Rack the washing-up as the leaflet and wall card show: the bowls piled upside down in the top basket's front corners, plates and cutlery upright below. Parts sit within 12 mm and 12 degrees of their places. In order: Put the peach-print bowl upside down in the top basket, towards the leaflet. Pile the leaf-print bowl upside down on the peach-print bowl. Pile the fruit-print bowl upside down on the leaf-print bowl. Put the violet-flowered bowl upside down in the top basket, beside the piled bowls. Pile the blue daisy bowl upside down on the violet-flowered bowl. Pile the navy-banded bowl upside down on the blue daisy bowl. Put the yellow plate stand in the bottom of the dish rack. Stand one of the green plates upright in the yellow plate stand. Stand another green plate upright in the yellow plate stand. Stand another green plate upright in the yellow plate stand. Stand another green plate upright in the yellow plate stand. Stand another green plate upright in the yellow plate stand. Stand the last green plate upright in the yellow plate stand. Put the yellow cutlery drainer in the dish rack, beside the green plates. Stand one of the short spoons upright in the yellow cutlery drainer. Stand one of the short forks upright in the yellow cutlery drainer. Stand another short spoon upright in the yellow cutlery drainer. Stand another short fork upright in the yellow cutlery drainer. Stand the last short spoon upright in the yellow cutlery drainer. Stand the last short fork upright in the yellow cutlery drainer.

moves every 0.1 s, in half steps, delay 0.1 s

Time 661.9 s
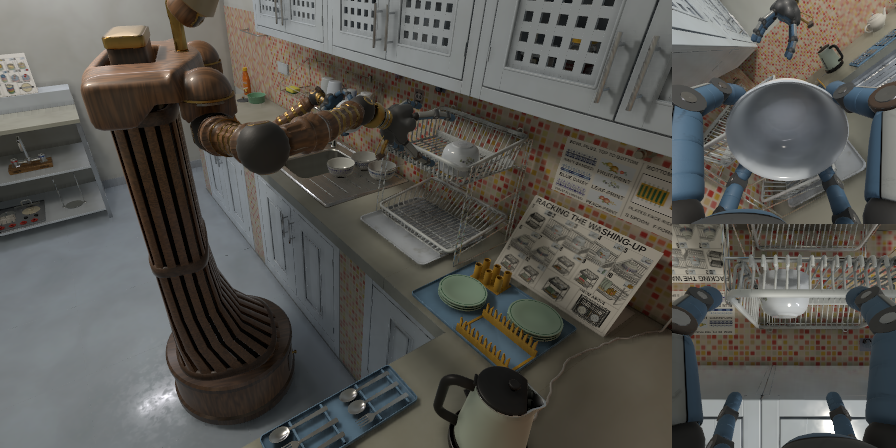C533 R570621567577542548487436576189t500396679i604500679m500604679r396500679e460582444 L511640682548498412412493452130t500578679i572500679m500428679r423500679e388692726

L490456472477512472500
L491468482482508481500
L493484492490504491500
hold
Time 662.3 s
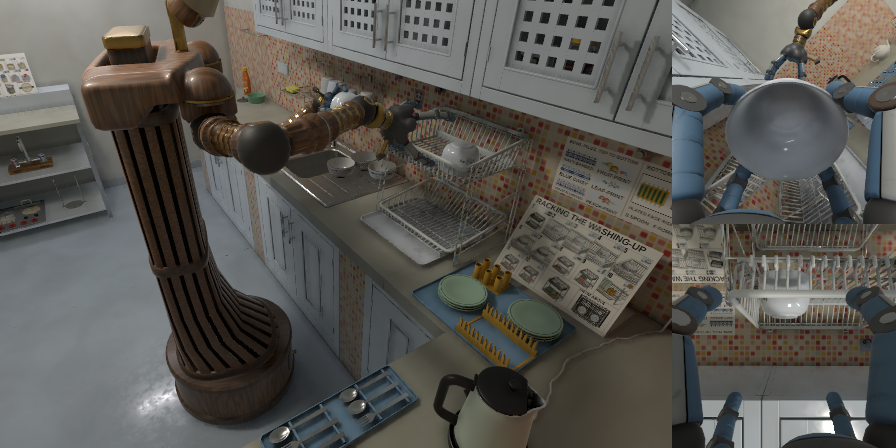C533 R570621567577542549487436576189t500396679i604500679m500604679r396500679e460582445 L509633678541482410409501459130t500578679i572500679m500428679r423500679e392696720

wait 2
L498498501
hold
L498500501
hold
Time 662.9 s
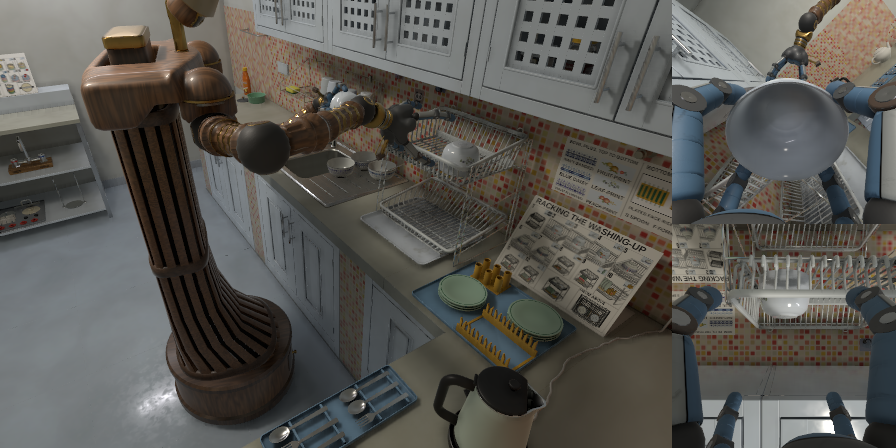C533 R570621567577542549487436576189t500396679i604500679m500604679r396500679e460582445 L509633678540481411409501459130t500578679i572500679m500428679r423500679e392696719

hold
R493498505503498501500t500499500i501500500r499500500
R475502530510496511500e511496507
R456506554520496520500m500501500e522502513
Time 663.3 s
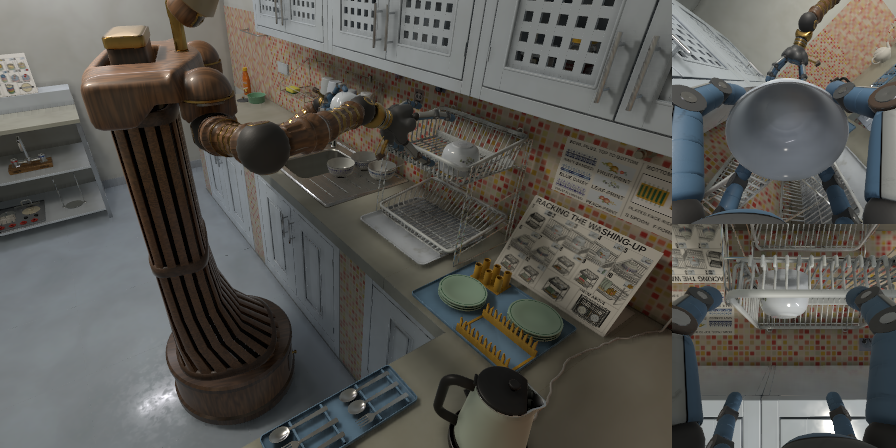C533 R569621568575543550488434574189t500395679i605500679m500604679r395500679e461582445 L509633678540481410409501459130t500578679i572500679m500428679r423500679e392696719

R445508567524494525500
R446510569525494527500t500499500i501500500m500501500r499500500 L496498501
R445508567527494526500
R444504567526492525500t500499500m500501500r499500500e531532514
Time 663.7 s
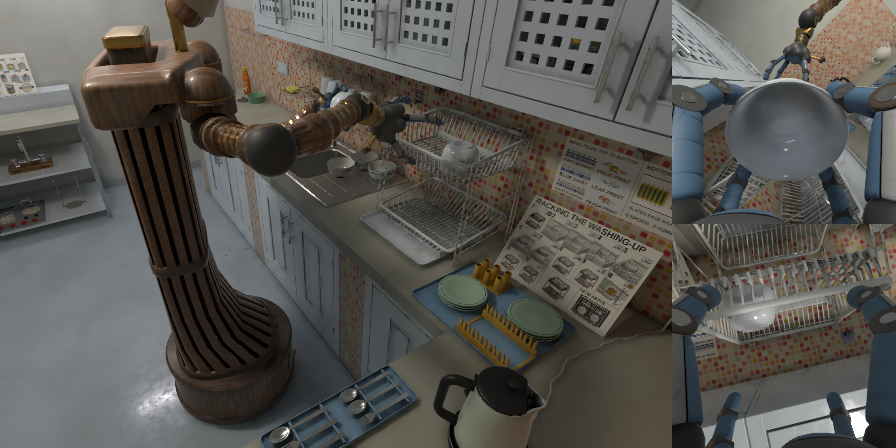C533 R558623583565546561500420560192t500394679i606500679m500606679r394500679e466587447 L509633678540481411409501459130t500578679i572500679m500428679r423500679e392696719

R444502567524492525500e531526516
R442500570524492525500t500499500i501500500m500501500r499500500e537538521
R445502571526494525500e540552522
R447506570526494525500t500499500i501500500m500501500e540558524
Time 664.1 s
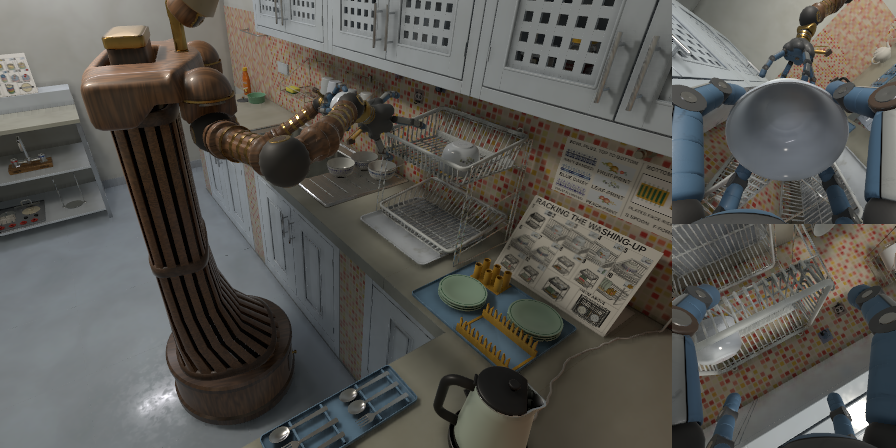C533 R545624599552545573514411544194t500393679i607500679m500607679r393500679e473596450 L509633678540481410409501459130t500578679i572500679m500428679r423500679e392696719

R446510569526492525500
R444510569527492526500i501500500m500501500r499500500
R444508569525492527500
R444506569524492525500t500499500m500501500e537582538
